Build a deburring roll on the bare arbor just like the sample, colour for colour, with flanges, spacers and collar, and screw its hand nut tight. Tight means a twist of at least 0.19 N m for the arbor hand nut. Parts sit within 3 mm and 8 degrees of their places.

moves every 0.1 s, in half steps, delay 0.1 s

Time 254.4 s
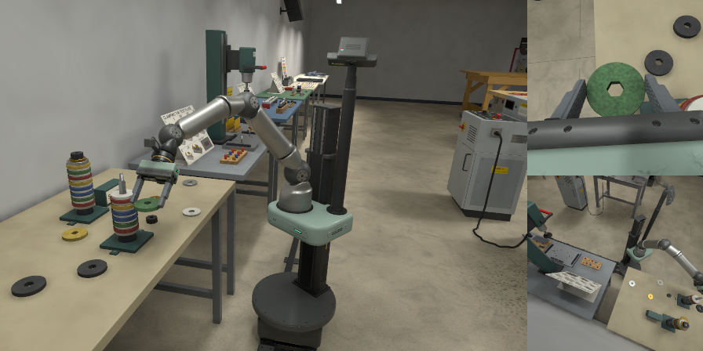C519 R417607489484569429402500522075e483552600

R459418533500496500500
R452424539
R441442548500498500500
R437460553e461528511
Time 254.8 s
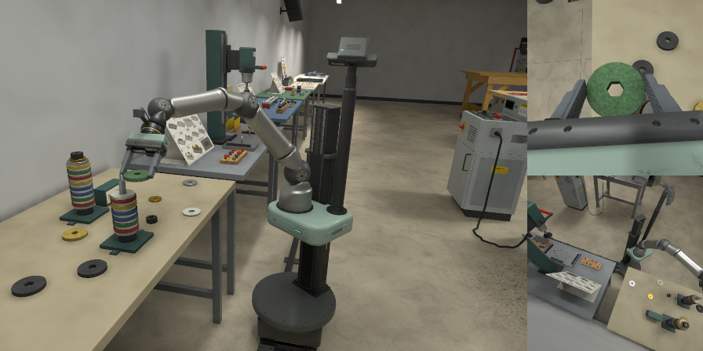C519 R409588496486568429402500519075e481553602

R438490549500498500500e460530515
R447514544500498500500
R469528524
R487530510
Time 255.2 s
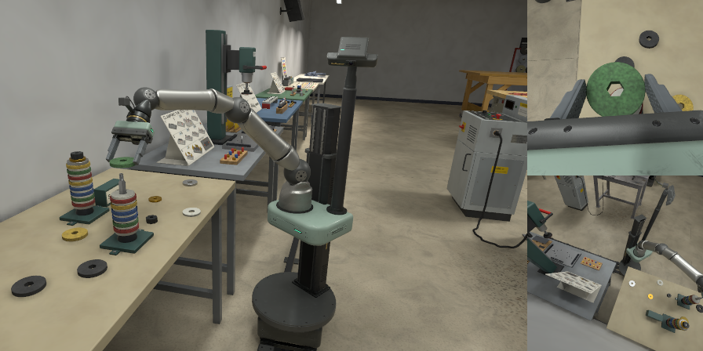C519 R395584507487568428402500518075e473559604

R497520503
hold
hold
hold
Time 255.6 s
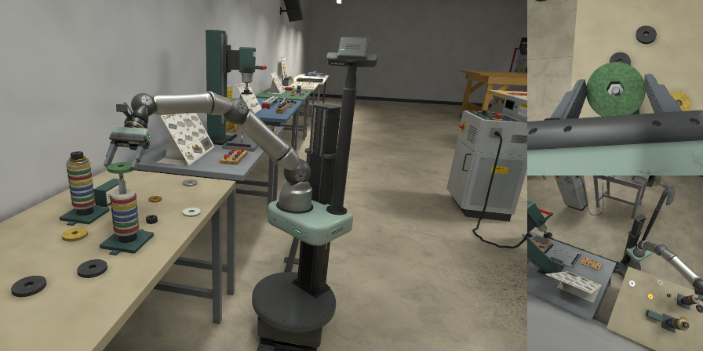C519 R394589508487568428402500518075e472560605

R500506496
R501514492500498500500
R500518494
R499516497
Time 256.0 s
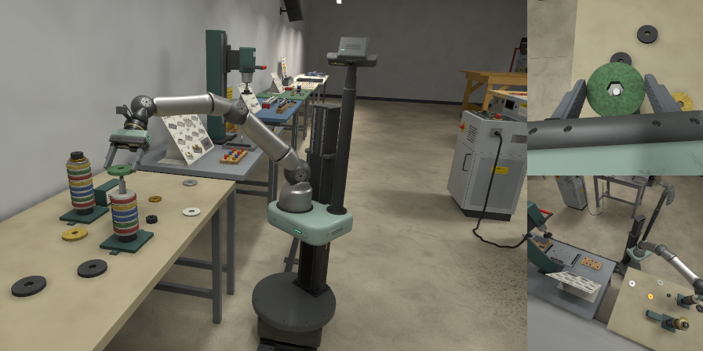C519 R394591507488569428401500517075e472560605

R500522500
R500534500
R500544500
R500554500
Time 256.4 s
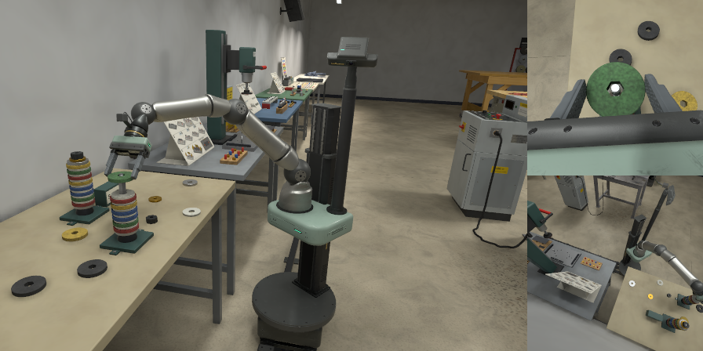C519 R394597507488568428401500517075e471560606

R500550500
R500540500
R502522501
hold
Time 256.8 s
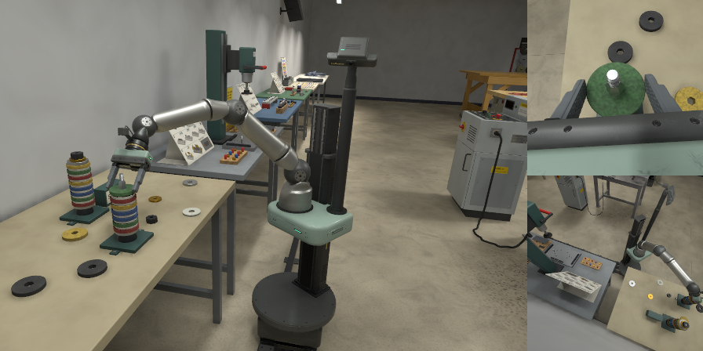C519 R394607507488568428401500517075e470561607

hold
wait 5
R503500499500500500513
hold
hold
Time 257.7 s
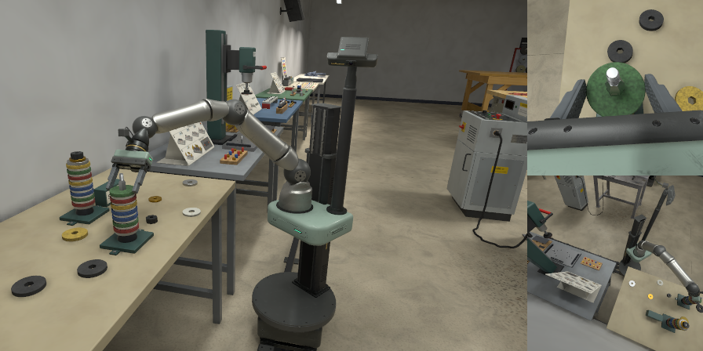C519 R394607507487568428401500517077e470561608

hold
R502496507
R505488519
R515480538
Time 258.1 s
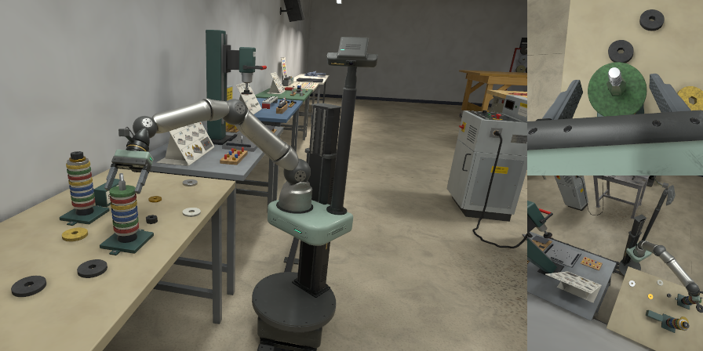C519 R394607508488569428401500517088e470561608

R526478555500498500500
R539484571500494500500
R550494582500492500500e543460570
R555502586500492500500e547462572
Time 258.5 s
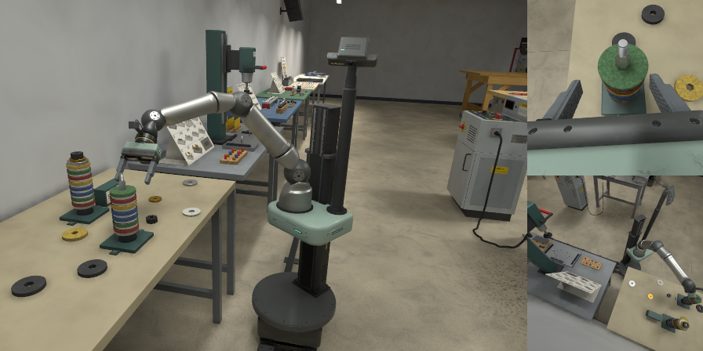C519 R400603519489568428401500515088e477553617

R557514586501492498500
R557524584501490498500
R557532584501490498500
R556540582499490497500
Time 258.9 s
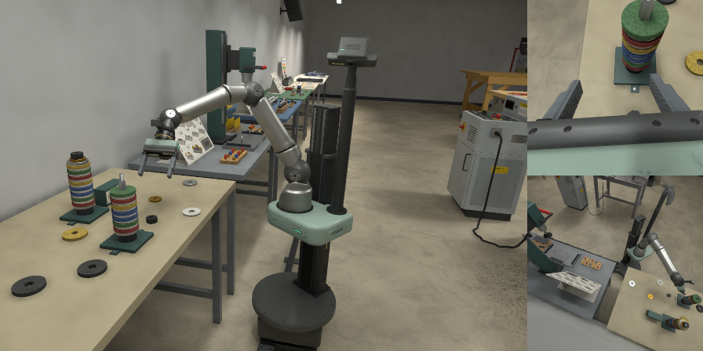C519 R412605538493568427400499509088e488545632

R554548577500490500500e536488544
R551556573500490500500
R550562571501490498500
R546568565501490498500
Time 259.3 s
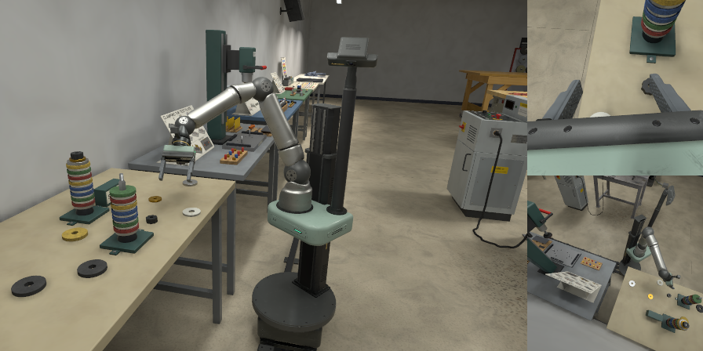C519 R424616556498568427400499503088e497542641

R541576559501492498500
R534576545500494500500
R521568530500496500500e477520536
R511546515
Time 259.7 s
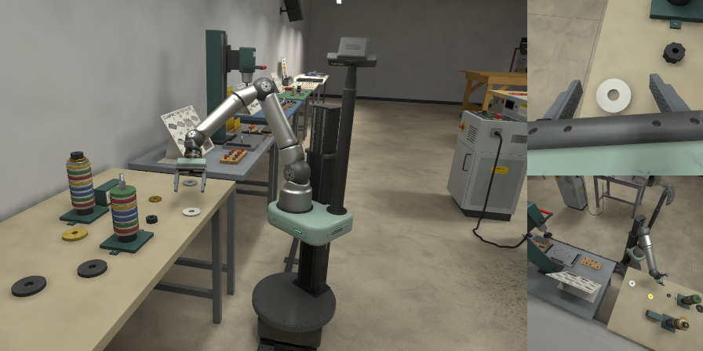C519 R433632569502568427400500497088e498543649

R504520506501498498500
hold
hold
hold
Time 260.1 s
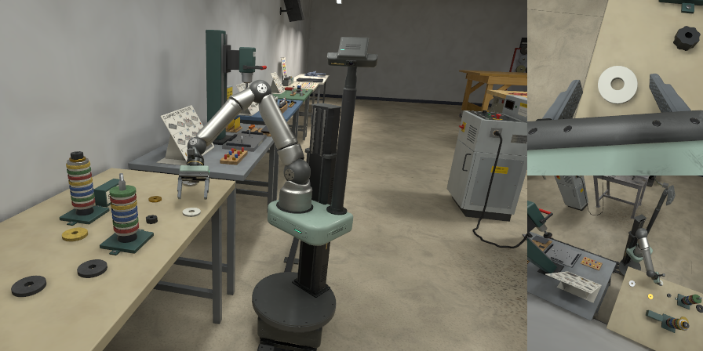C519 R434638570504568427400500495088e495546652

R500514483
R500528468
R501540470
R500544483
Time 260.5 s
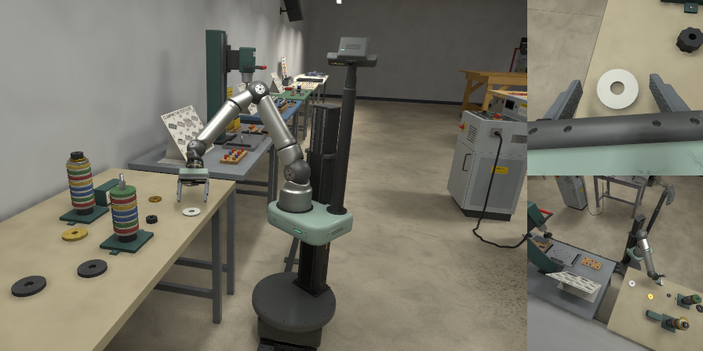C519 R434641567504568427400500495088e491547652

R501536492
R501522498
R499510502
hold
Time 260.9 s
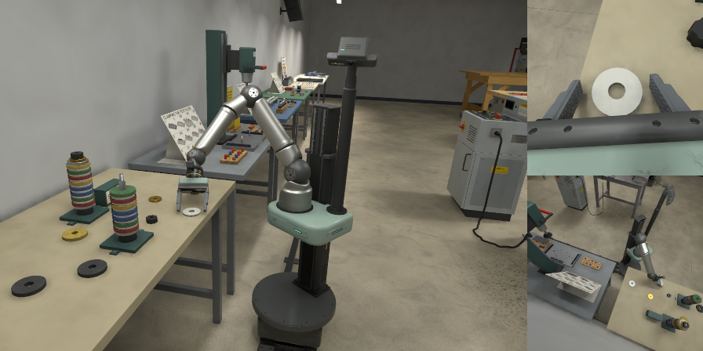C519 R434649565504568427400500495088e485551653

hold
R501500498502500501460
R501500498502500501460
R500500500500500500460
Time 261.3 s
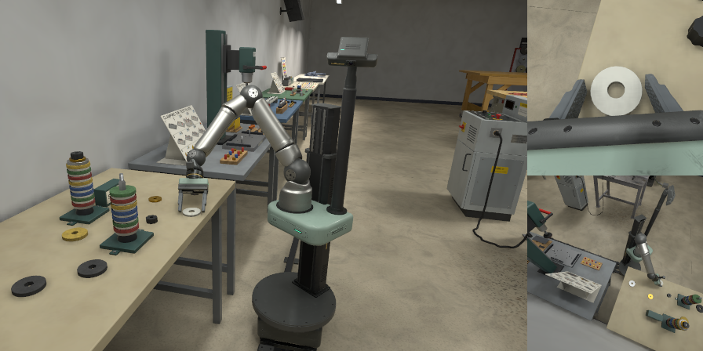C519 R434649564504569427400500495067e485551652

R499500502500500500490
R500498500500500500490
R499486497500500500490
R496472494
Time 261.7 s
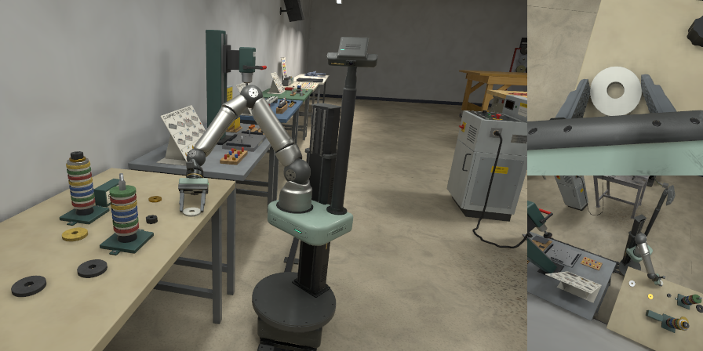C519 R434649564504569427400500495066e485551652

R491456486
R483442478500502500500e521482480
R476428467500504500500
R470420461498504499500
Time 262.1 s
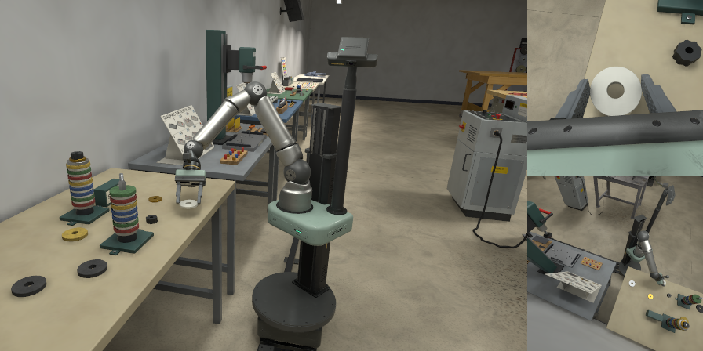C519 R432638561503569427400500496066e490547649

R467418453498504499500
R465420452499506502500
R464422449499506502500
R462424449500506500500
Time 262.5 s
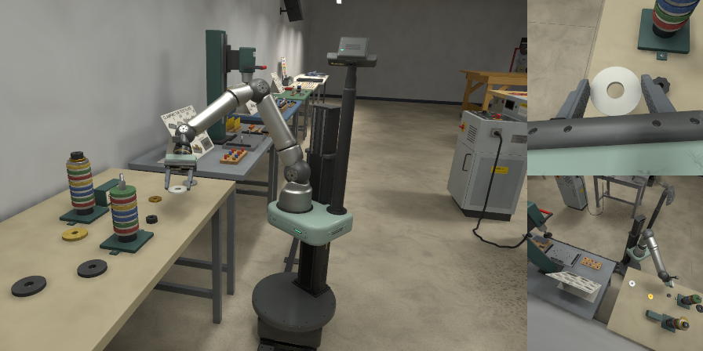C519 R424620550500568427400500500066e493543640

R458428447500506500500
R458428443499506502500
R457432440498508499500
R457434438498508499500e468516466
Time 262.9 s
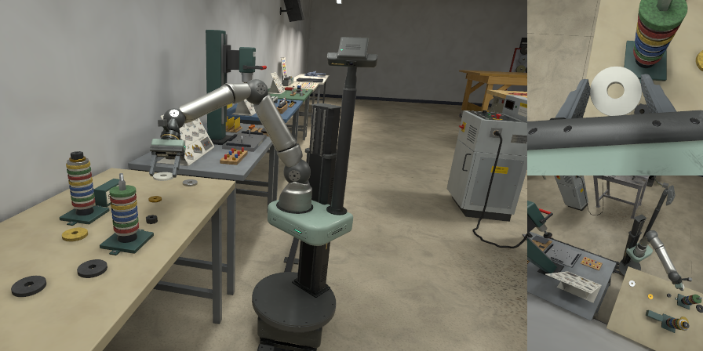C519 R415603538497568427400500504066e491544632

R454438437499506502500
R450442436499506502500
R450450429500506500500
R450458429500506500500
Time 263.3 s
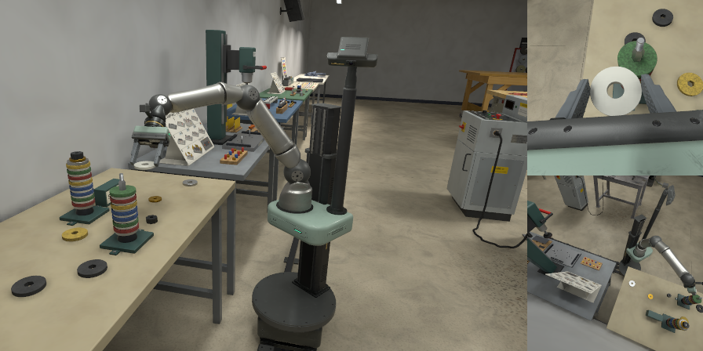C519 R405590524494569427400500509066e483548622

R453474433499506502500
R456492442
R470510461
R485522479
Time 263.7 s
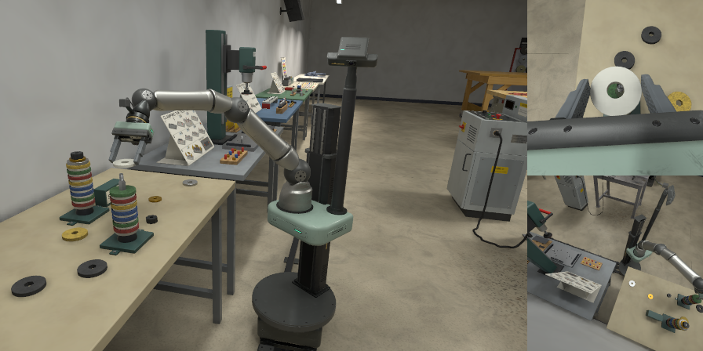C519 R395586510491569428401500512066e473559607

R496514494
hold
hold
R500500500
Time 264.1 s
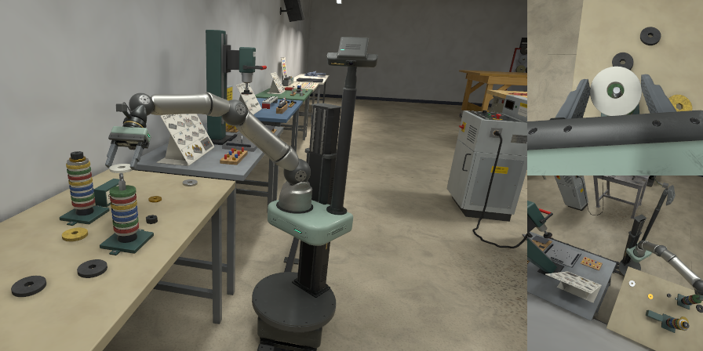C519 R394588508491568428401500512066e471561605

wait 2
R498506495
R497514492
R498516493
R501514498
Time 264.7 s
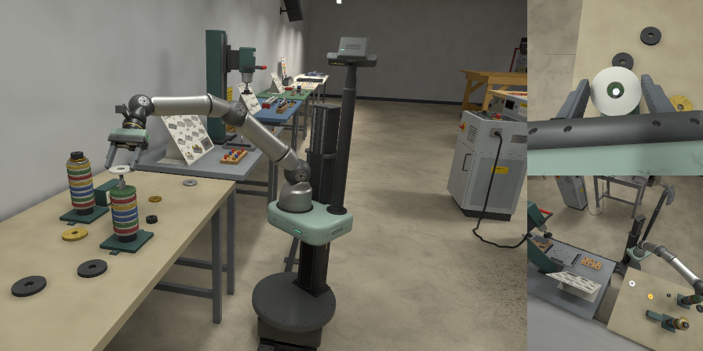C519 R394590507491568428401500512066e470562604

R500520500
R499528502
R500538500
R500542500e492504514
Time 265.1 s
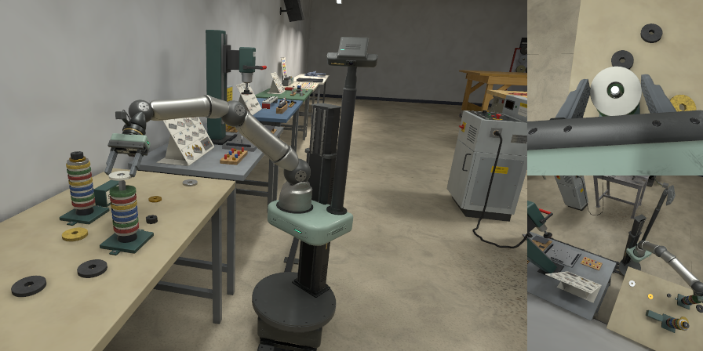C519 R393595507491568428401500512066e470562605

R500540500
R500530500
R501516498
hold
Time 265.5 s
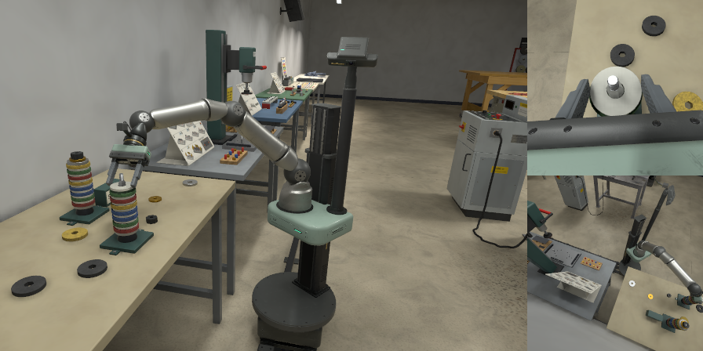C519 R393603507491568428401500512066e469563607

hold
R500500500500500500526
hold
hold
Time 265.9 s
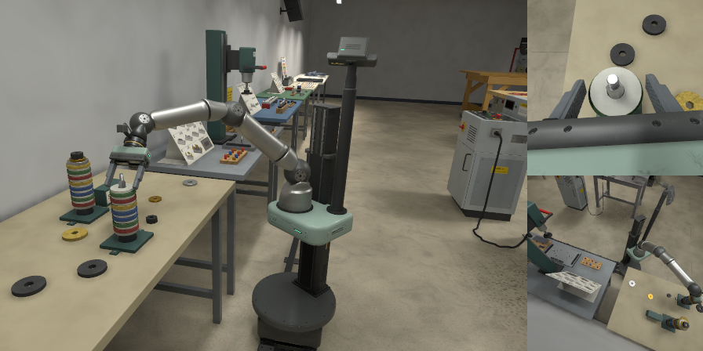C519 R393604507491568428401500512091e469563607

hold
R501500503
R502498516
R501496530500502500500
R498496551498508499500
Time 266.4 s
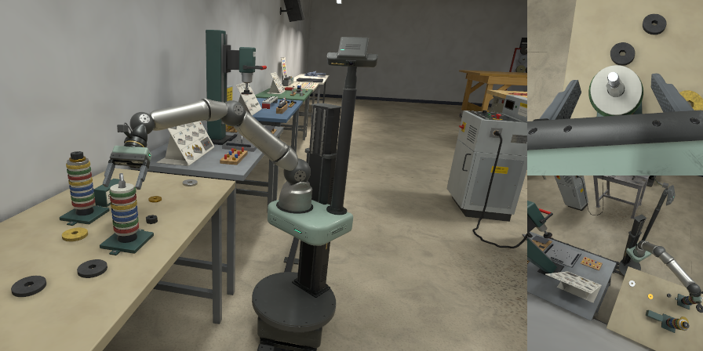C519 R394604508491568428401500512092e469562608

R492502565498512499500
R475514576498516499500
R458530574498522499500
R441546559497526501500
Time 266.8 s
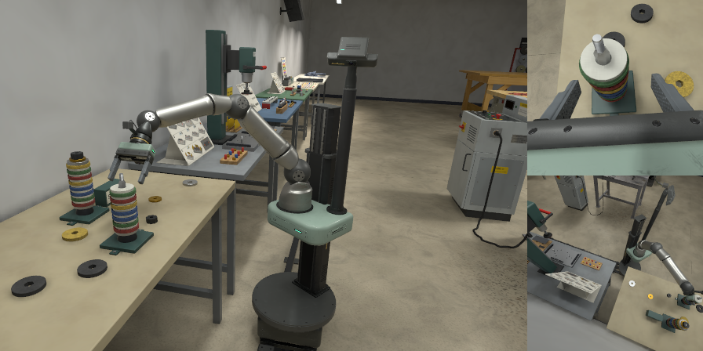C519 R391605522485567428402500521092e473557618

R432556538497528501500
R425564516497528501500
R423560498497530503500
R423560483497530503500e464546460
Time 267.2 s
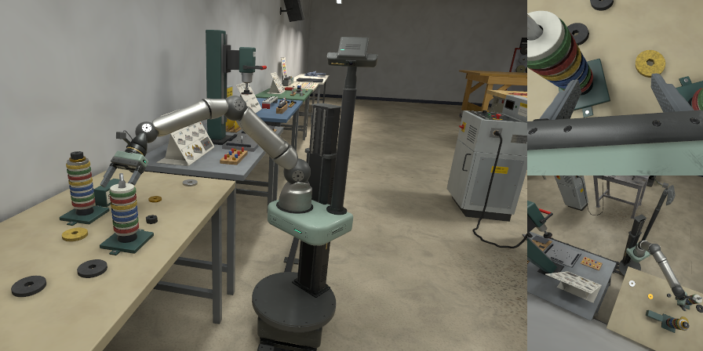C519 R376616531469566431409500541092e469560619

R425558471497528501500e465552448
R426558463499526502500e467558436
R434554455499524504500
R447548460499520504500
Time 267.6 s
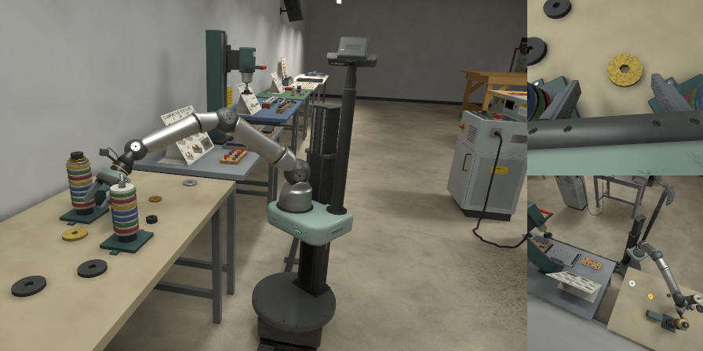C519 R360630526455564438419500559092e461572608

R463538468499514502500
R481518482
hold
R501498498
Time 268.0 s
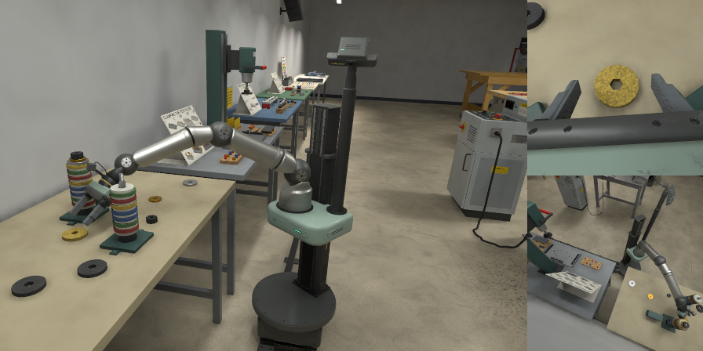C519 R351638519448563443426500567092e458582598

hold
hold
hold
R489514489
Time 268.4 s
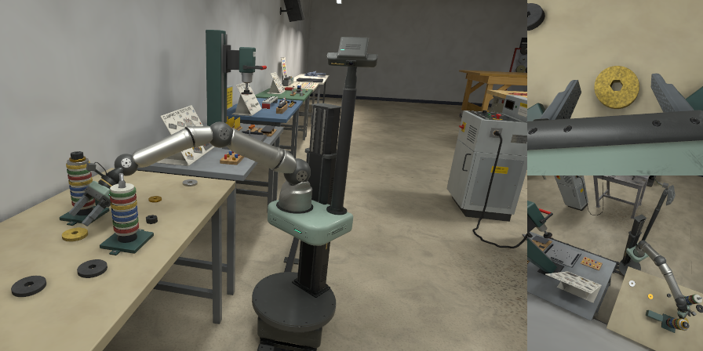C519 R351638519448563443426500567092e458582597

R481530478
R481544478
R487542489
R495534496
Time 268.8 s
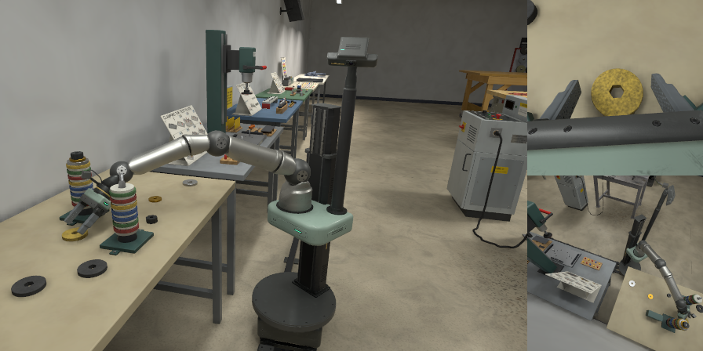C519 R348645515448563443426500567092e455590594

R499522497
R500510500
hold
hold
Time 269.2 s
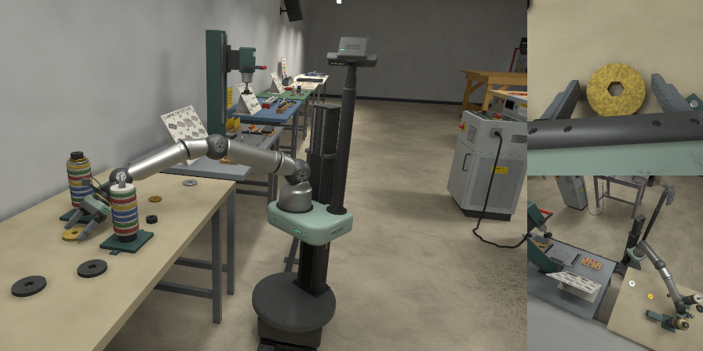C519 R347649514448563443426500567092e454593593

hold
R500502500500500500460
R500500500500500500460
R500500500500500500460
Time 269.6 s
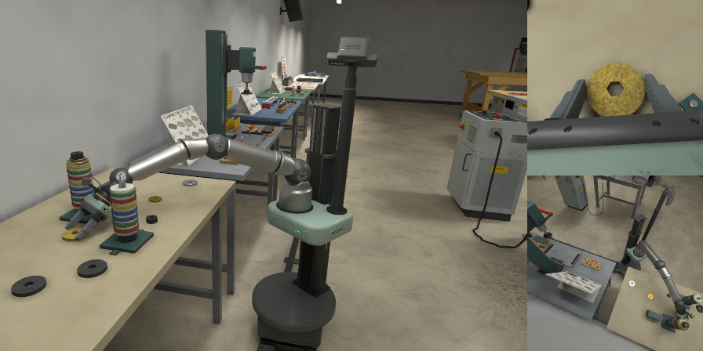C519 R347649514448563443426500567075e454593593

R500500500500500500490
R500498500500500500490
R501488503500500500490
R505474504
R510454506500498500500
R515438510500494500500
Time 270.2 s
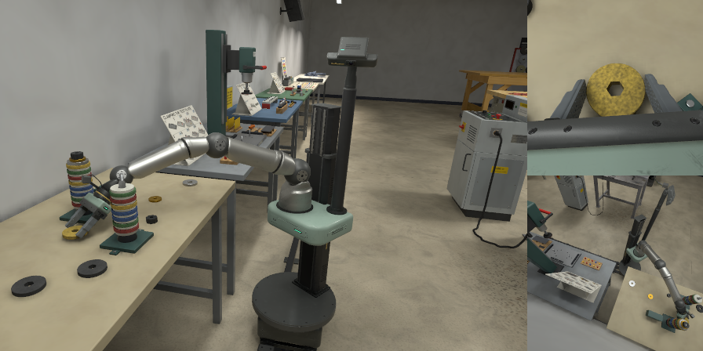C519 R348646515448563443426500567075e455591594

R525424514500490500500
R532414517500486500500
R537408516500482500500
R539410515500478500500
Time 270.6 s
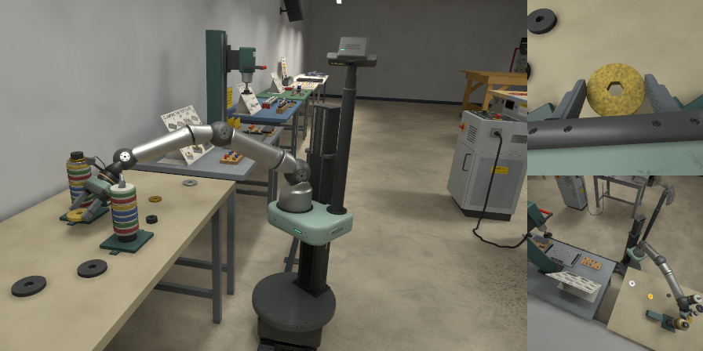C519 R353630518452563439421500562075e459580599

R543412510498476499500
R546412509499476497500e514470531
R549414506501476498500e516472525
R552416503500476500500e518472520
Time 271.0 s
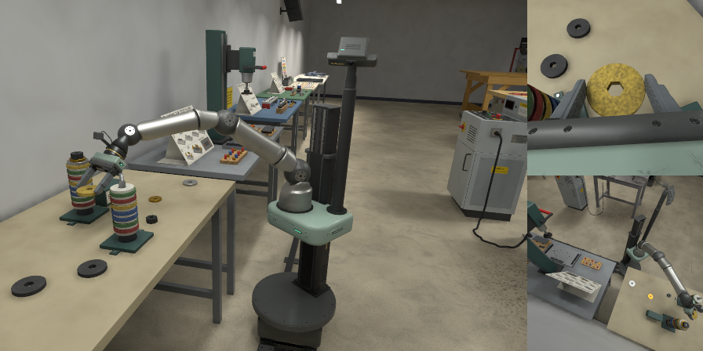C519 R363610521463563431412500548075e463571606

R558420495500478500500e520472514
R565426489500478500500
R573434479500478500500
R575450467500480500500
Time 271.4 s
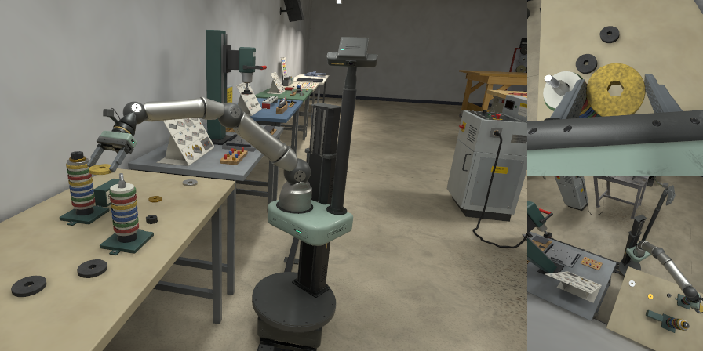C519 R376592520475563426405500532075e467564610

R570476458501484498500
R557498458501488498500
R539512466500492500500
R522518476
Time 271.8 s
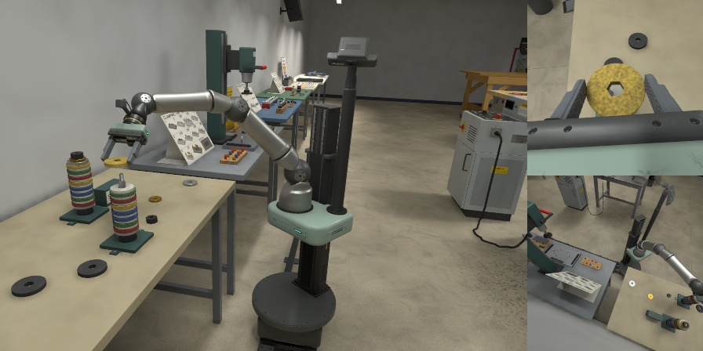C519 R391586512485563424402500520075e473558609

R511512489
R503504497
hold
hold
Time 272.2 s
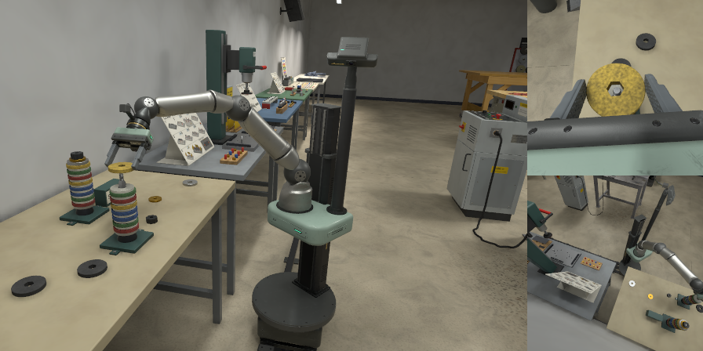C519 R394588509486563424402500518075e474557608

hold
hold
R498500499
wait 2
R499500502
hold
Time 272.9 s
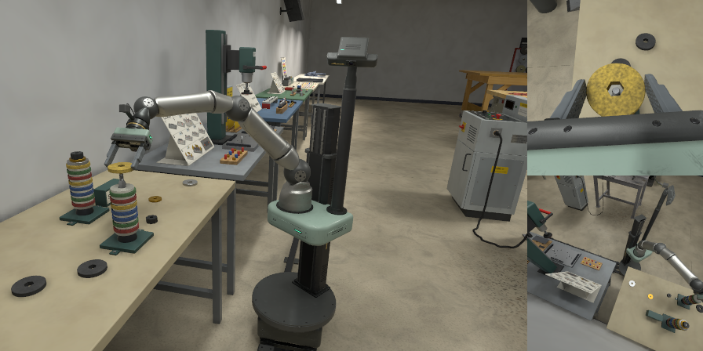C519 R394588509486563424402500518075e474558608

hold
R500508494
R500514489500498500500
R499514491
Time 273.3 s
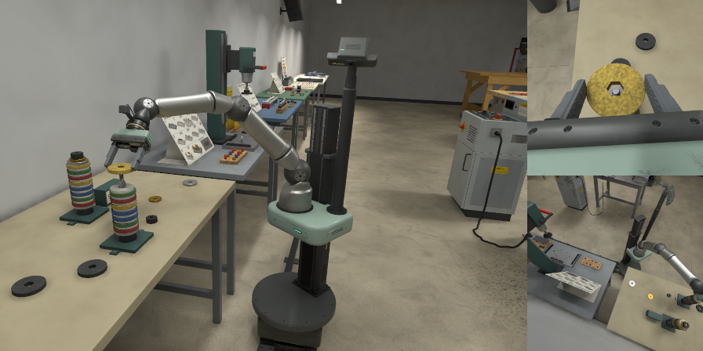C519 R394590508486563424402500518075e473558608

R499512497
R500520500
R499526502
R500532500
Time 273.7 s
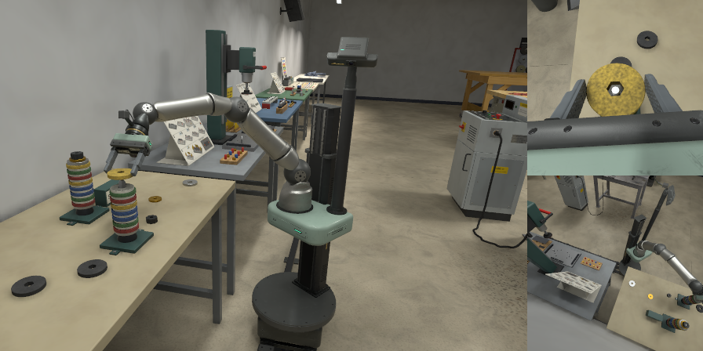C519 R393594507486563424402500517075e473559608

R500536500
R500532500
R500524500
R500514500
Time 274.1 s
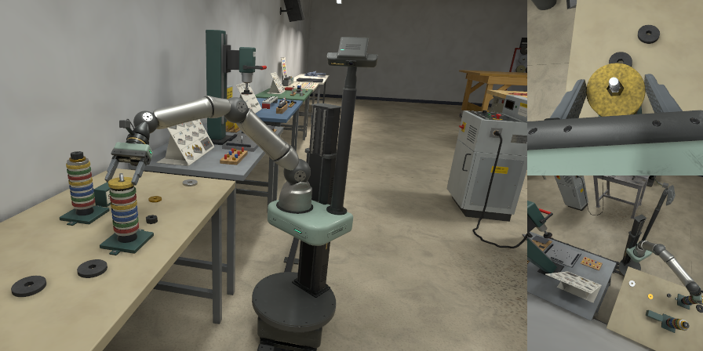C519 R393601507487563424402500517075e472559609

hold
hold
R500500500500500500513
hold
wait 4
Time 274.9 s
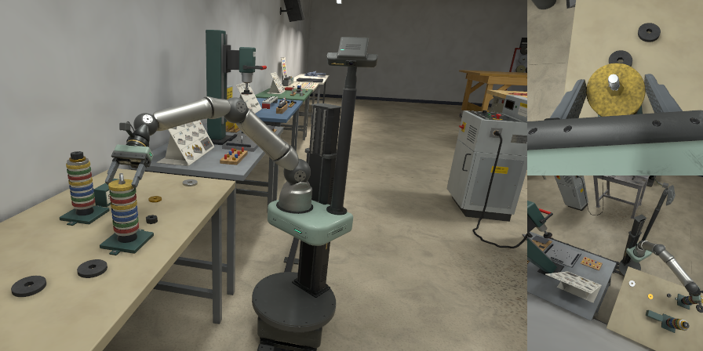C519 R393602507487563424402500517080e471560609

R501500503
R502498516
R507498533
R511504554500502500500
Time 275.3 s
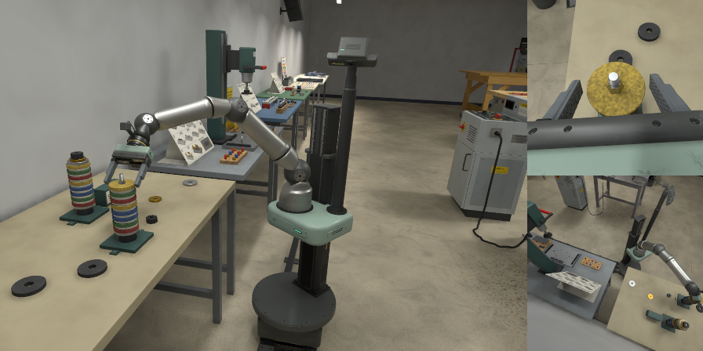C519 R394602509486563424402500517088e472559610

R514508570500504500500e523472558
R516512586501504498500
R518518597501504498500
R519520600502506501500
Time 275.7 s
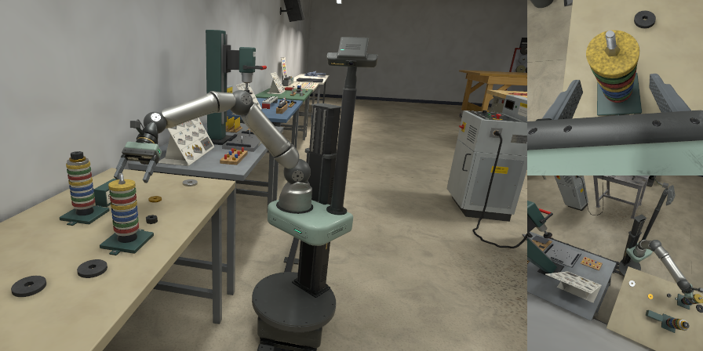C519 R396603524485563424402500520088e477553622

R519522600502508501500
R520524598503506499500
R519524600501506498500
R517524599501506498500
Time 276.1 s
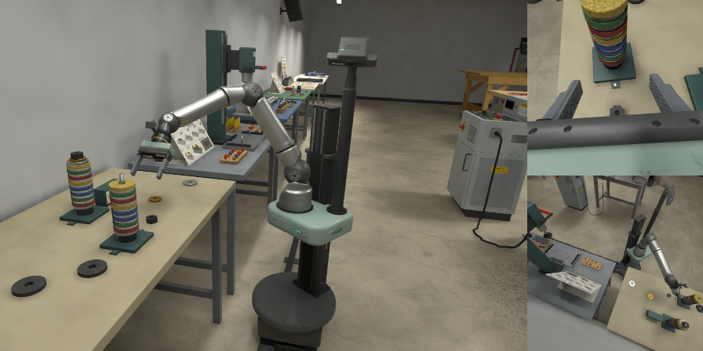C519 R401608546480564426403500525088e487546634

R519524600503508499500e540486541
R519526600503508499500
R519526600503508499500
R518526597503508499500
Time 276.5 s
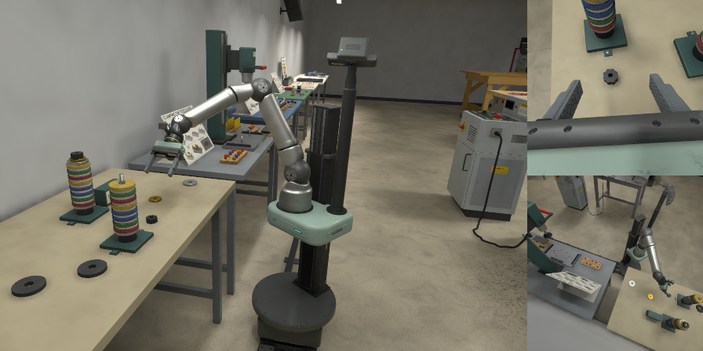C519 R405614569476565427405500531088e496542644

R520526598503508499500
R519528600503508499500
R518528597501508498500
R517528599501508498500e523500528
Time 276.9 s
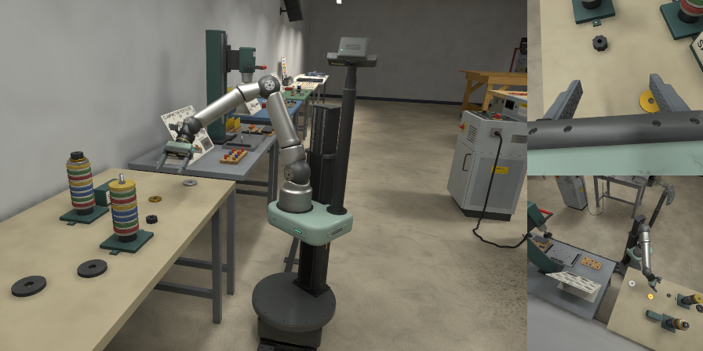C519 R409620591472566430407499537088e504540649

R517528599503508499500e523500530
R520528598503508499500e520502527
R521528596503506499500e517504528
R518528597503506499500
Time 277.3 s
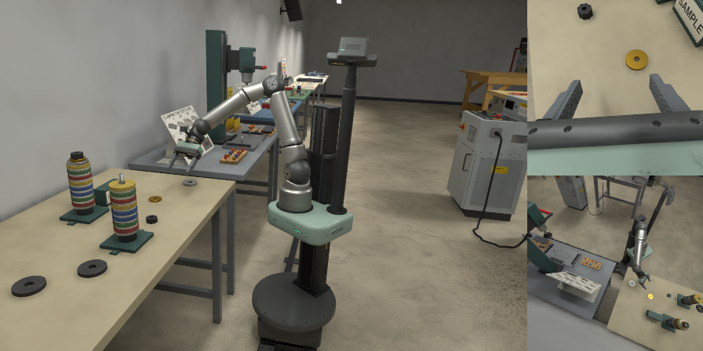C519 R413626613468567433410500543088e510540655

R517530599501506498500
R518532597501506498500
R518534593503506499500
R515532577
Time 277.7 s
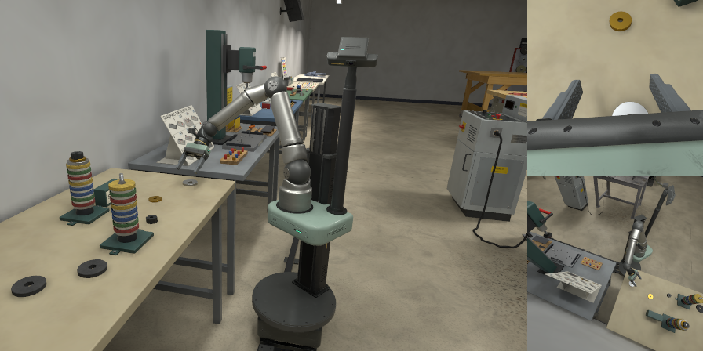C519 R417632635465567435412500547088e512542663

R512528558500504500500
R506516530
hold
R500500500
